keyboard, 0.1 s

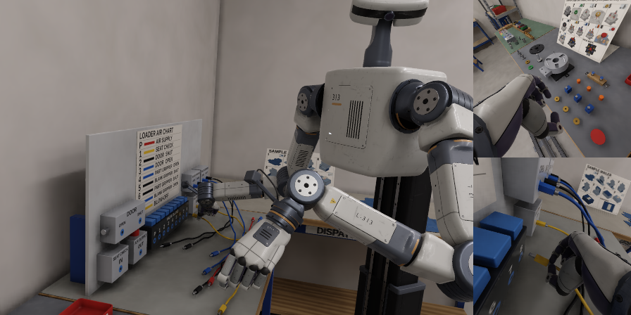R -120 530 1558, -28 91 30, 38 -18 91, 0, tips 16 36 107, 19 50 109, 7 46 62, -10 43 56, -22 42 51. L 15 346 653, -31 93 18, 52 0 86, 18, tips 17 -24 106, 17 -70 107, 6 -44 74, -10 -40 66, -22 -39 60. Base. Camera 574, 1 16 99, 100 -7 0

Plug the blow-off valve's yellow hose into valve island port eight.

-
